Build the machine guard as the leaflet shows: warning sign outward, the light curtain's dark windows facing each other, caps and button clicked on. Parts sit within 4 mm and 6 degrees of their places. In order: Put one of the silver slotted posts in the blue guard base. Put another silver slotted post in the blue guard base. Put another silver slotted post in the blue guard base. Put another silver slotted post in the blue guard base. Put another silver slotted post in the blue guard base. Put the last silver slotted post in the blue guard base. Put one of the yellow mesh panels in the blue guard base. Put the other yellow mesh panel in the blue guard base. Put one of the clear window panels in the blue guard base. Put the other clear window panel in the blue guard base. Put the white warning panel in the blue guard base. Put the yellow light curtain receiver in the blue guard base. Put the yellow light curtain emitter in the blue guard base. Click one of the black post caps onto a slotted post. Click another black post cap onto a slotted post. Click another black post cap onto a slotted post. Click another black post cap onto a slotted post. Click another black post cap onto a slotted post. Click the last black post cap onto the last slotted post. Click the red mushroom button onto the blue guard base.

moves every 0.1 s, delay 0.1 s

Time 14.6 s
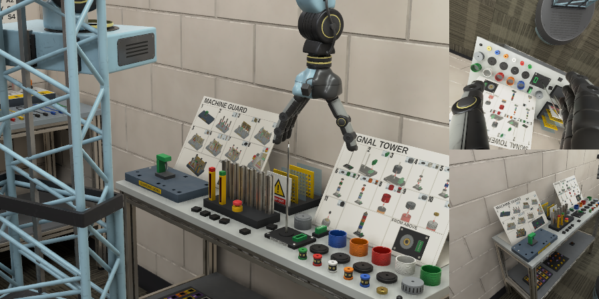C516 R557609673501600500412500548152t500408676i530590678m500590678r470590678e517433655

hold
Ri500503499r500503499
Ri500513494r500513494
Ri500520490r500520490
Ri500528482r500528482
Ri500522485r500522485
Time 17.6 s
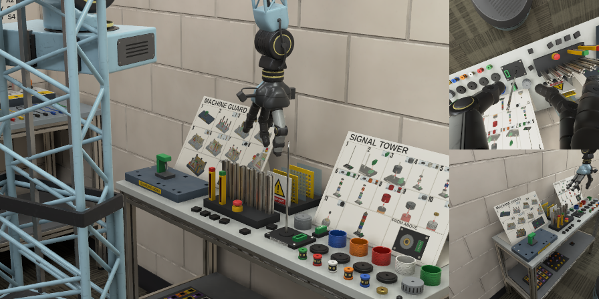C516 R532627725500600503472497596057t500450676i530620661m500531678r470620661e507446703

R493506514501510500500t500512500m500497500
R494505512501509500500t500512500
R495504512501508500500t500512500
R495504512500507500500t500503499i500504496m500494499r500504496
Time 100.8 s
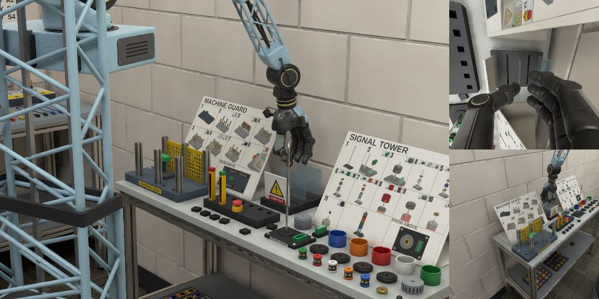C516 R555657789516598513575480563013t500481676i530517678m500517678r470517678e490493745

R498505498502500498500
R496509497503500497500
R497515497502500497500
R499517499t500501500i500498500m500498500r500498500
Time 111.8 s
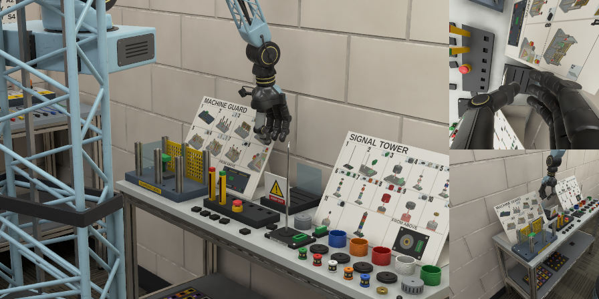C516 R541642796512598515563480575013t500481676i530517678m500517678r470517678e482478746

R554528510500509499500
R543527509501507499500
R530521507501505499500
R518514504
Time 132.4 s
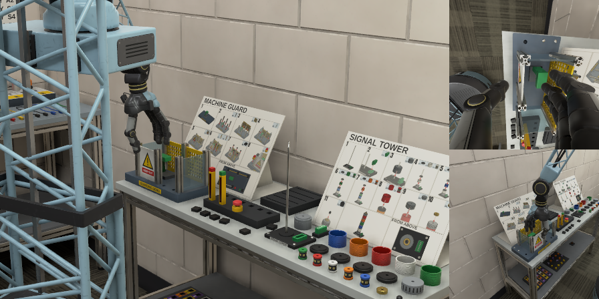C516 R435654831512599510575485564109t500435684i530589679m500568684r470586680e397493763

Rt500480493i500516490
Rt500490496i500511491r500514489
Rt500495498
R501499499t500501499m500497500
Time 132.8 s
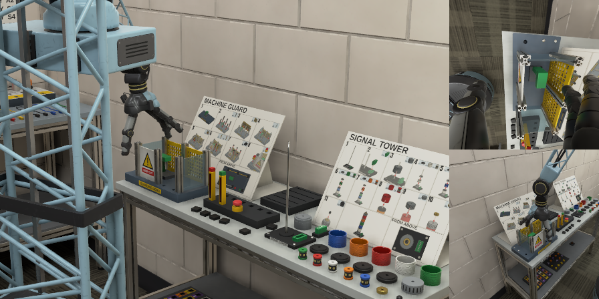C516 R435654831512599510575485564152t500409677i530617663m500590679r470621660e397493763

R503499497500501500500t500507500m500493500
R505498496500503500500t500510500m500490500
R507497494501504501500t500510499m500490499
R509496492501506501500t500509499m500490499e504494500
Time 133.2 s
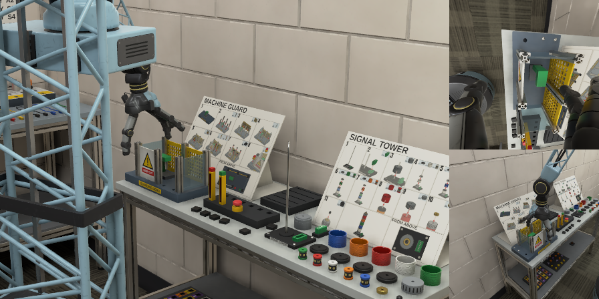C516 R436654830512599509576485563146t500414677i530624657m500583679r470624657e398492763

R513496488501508501500t500508499m500490499e503492499
R514496486500509501500t500507500m500490500e506493500
R516495485501509501500t500507500m500490500
R519495483501510501500t500507500m500489500
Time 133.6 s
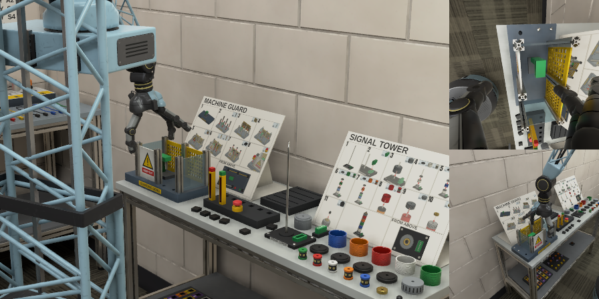C516 R440652825512599509583485554123t500424676i530624657m500570678r470624657e400488763

R521495481501512501500t500507500m500488500
R521495480501512501500t500508499m500488500
R520495481501512501500t500508499m500488500
R519495482501512501500t500509500m500488500
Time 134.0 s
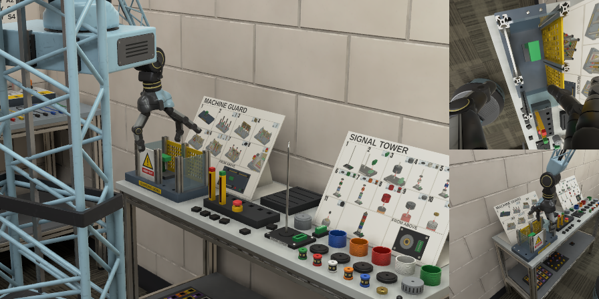C516 R449650818512599510591485540101t500432676i530624657m500557678r470624657e406483762

R517496484501513501500t500509500m500488500
R516496486501512501500t500509500m500488500
R515497487501512500500t500509500m500488500
R514497488501511500500t500509500m500488500
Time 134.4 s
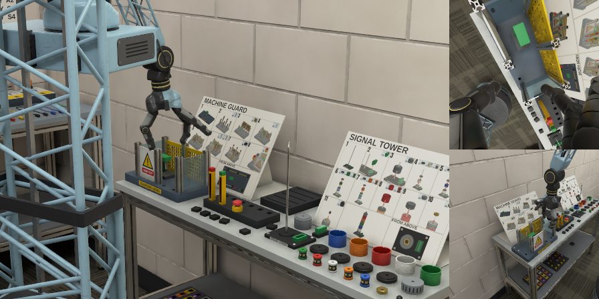C516 R456648811512599509596486523078t500442676i530624657m500543678r470624657e412479762

R511498489501510501500t500510500m500488500
R510498490501508501500t500511500m500488500
R510498491501508500500t500512500m500495500
R509498492501508500500t500512500m500495500
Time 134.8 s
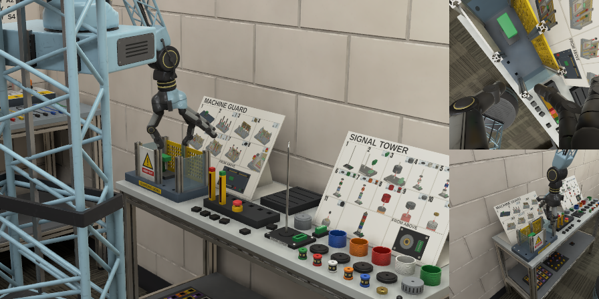C516 R462648806512599509599487507050t500454676i530624657m500527678r470624657e417476761

R508498493501507500500t500512500m500496500
R508498493500506500500t500512500
R507499493500506500500t500512500m500498500
R506499493501506500500t500503499m500495499
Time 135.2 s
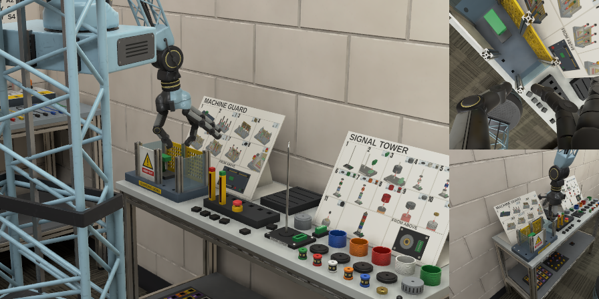C516 R465647803513599509599487497034t500465676i530624657m500523678r470624657e418475761

R506499494501505500500t500509497i500496503m500484495r500495504
R507499494501505500500t500502500i500501499m500501500r500501500
R507499494501506500500t500503500i500501499
R506499494501506500500t500498501m500507502
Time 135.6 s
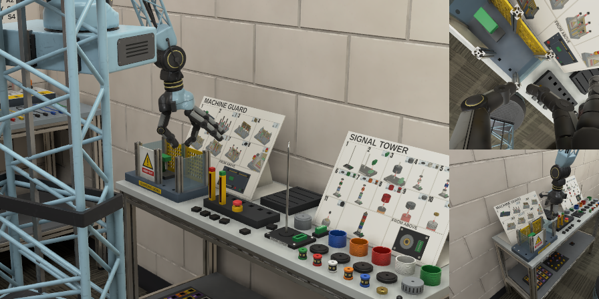C516 R467646801514599509599487489017t500474674i530622659m500514675r470622659e420474761

R506499494500506500500t500502501m500504501
R508499493500507500500
R508499492501507500500
R510499491502508500500
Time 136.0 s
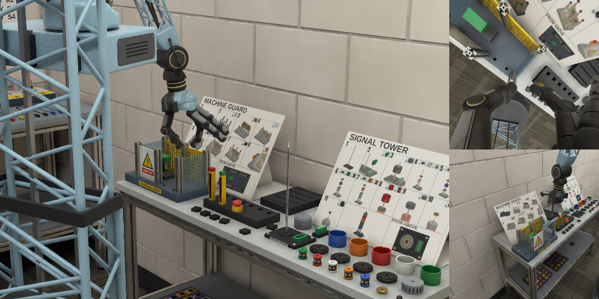C516 R470646798515599509597487480024t500474676i530624657m500522678r470625657e422474761

R511500490501508500500
R511500489501509500500
R511500489501510500500
R514500488502512500500
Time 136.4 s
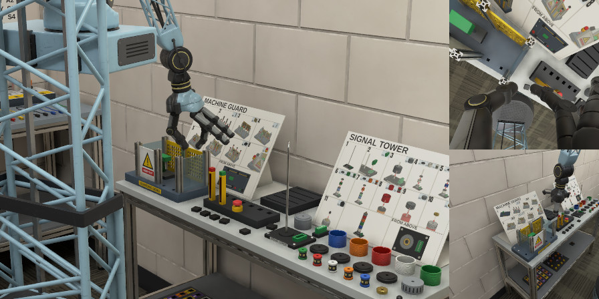C516 R474646794516598509594488468024t500475676i530624657m500522678r470625657e426472760

R516500486502513500500
R517501484501512500500
R517501483501512499500
R519502482502512499500
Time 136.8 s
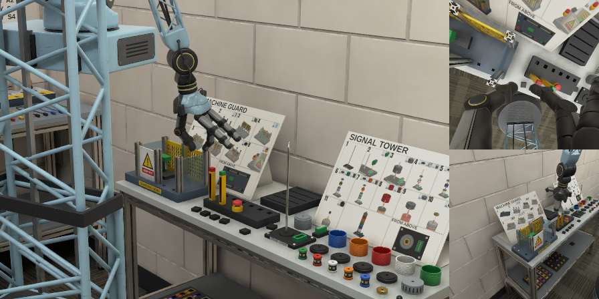C516 R481646788517598508587489452023t500475676i530624657m500522678r470625657e433471759

R520504481502512499500
R522505481501512500500
R519505483501511500500
R516505484501510499500
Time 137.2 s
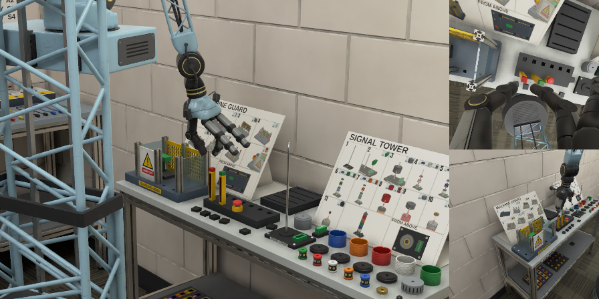C516 R489648781520598507577489437024t500475676i530624657m500522678r470625657e445470757

R516505484501509499500
R514505487501508500500
R511504491501506500500
R507504493501505500500
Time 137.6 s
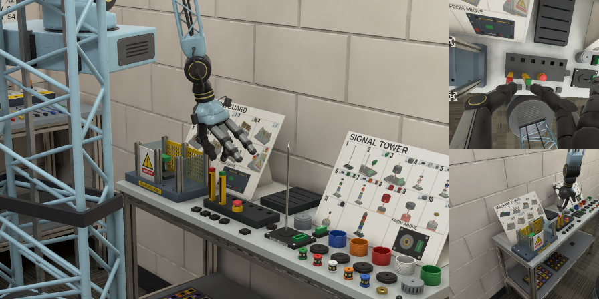C516 R496650774521598506566490426024t500475676i530624657m500522678r470625657e460471753

R505503495500504499500
R504502497
R500501500500501500500
hold
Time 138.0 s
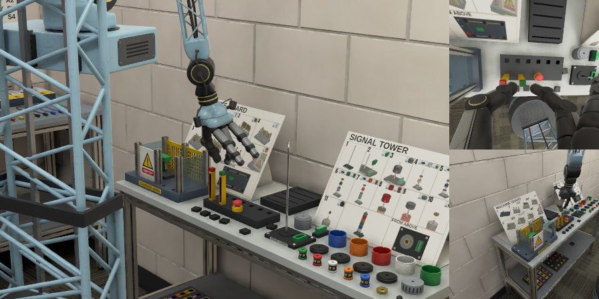C516 R498651772523597505563489423024t500475676i530624657m500522678r470625657e461472753

hold
hold
R500505500
R502511499501499501500
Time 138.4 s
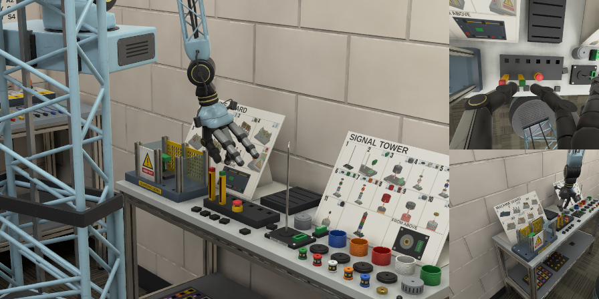C516 R498651772522597505563490423024t500475676i530624657m500522678r470625657e462472753

R502517499
R502519500t500502500m500499500
R499517501t500505500m500496500
R498512501t500505500e512511498
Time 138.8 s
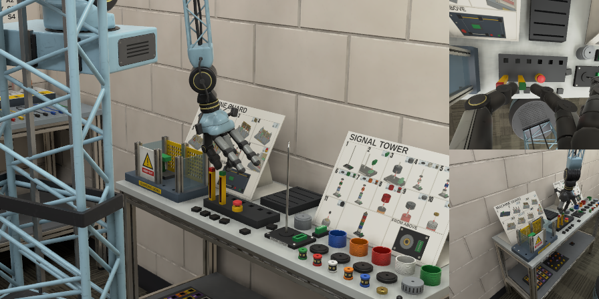C516 R499659772521598506563491423023t500476676i530624657m500522678r470625657e471478751

R500506500t500505500m500496500e510505497
Rt500505500m500496500
R500500500m500496500
Rt500504498i500499501m500493497r500499501
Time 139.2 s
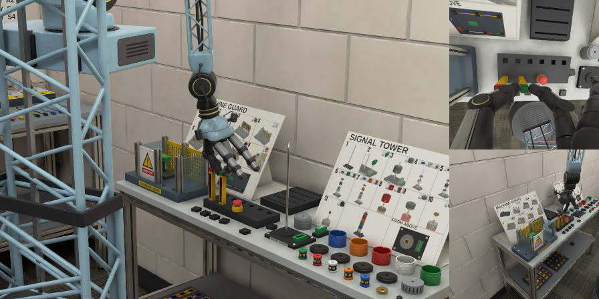C516 R499661772521597506563491423014t500481676i530624657m500518678r470625657e473480751

Rt500512494i500494505m500480491r500493506
Rt500519491i500493506m500470485
Rt500518492i500492506m500474487r500493506
R500496500t500519491i500492506m500472486r500492506
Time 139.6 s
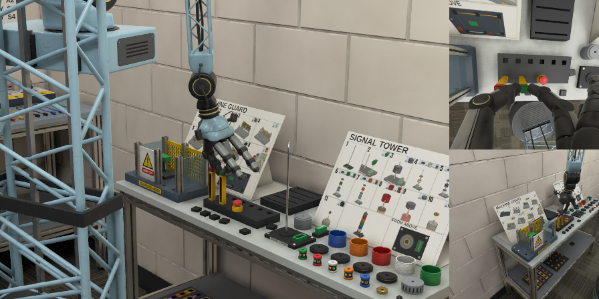C516 R499661772521598506563491423010t500483675i530620661m500516677r470620661e473480751

R500490500i500492506m500472486r500492506
R500482500i500492505r500492506
R500474500i500492505m500471485r500492505
R500467501500498500500t500519491i500492505r500492505
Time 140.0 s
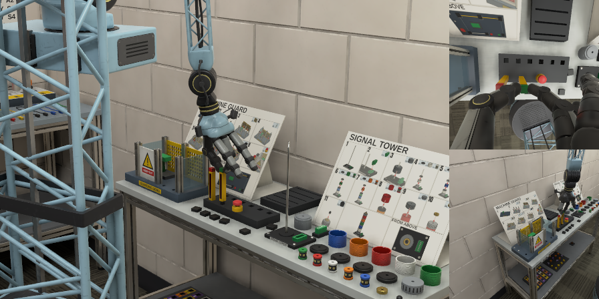C516 R499656772521598506563491423010t500483675i530609669m500516677r470611668e470473750

R499463500500494500500i500492505m500470485r500493504
R499461501499488500500i500492505r500493504
R498460501499482500500
R496460503500475500500i500496502r500495502
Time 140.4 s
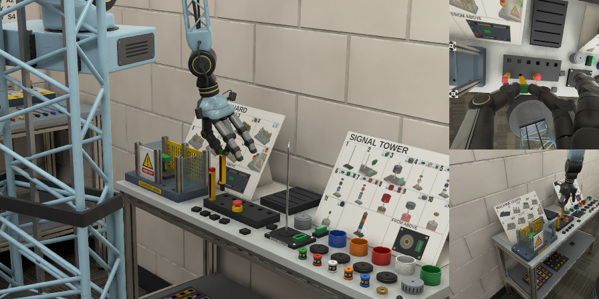C516 R499642772521597508570491429009t500483675i530601674m500516677r470603673e465463748

R496461503500469500500
R496465504500463501500r500497501
R493469507500458501500i500499500r500496501
R493474509500457501500
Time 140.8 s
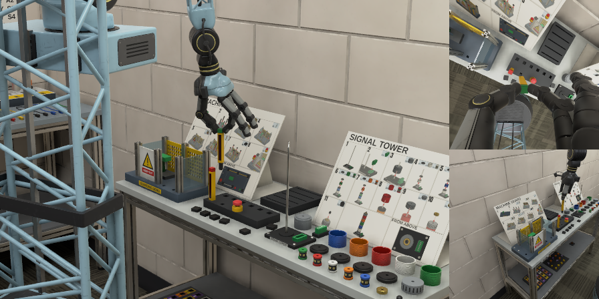C516 R497626774516597516593490466009t500483675i530597676m500516677r470598675e469447737

R494477509500457501500i500498500r500498501
R492480510500456501500
R491482512500456501500
R489485513500457501500
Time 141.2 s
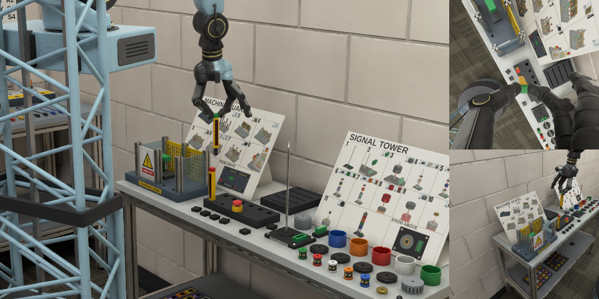C516 R493616778504597522595490528009t500483675i530595676m500516677r470595676e476440727

R489487515500457501500
R488489515500457501500
R487491517500457501500
R485492518500457501500
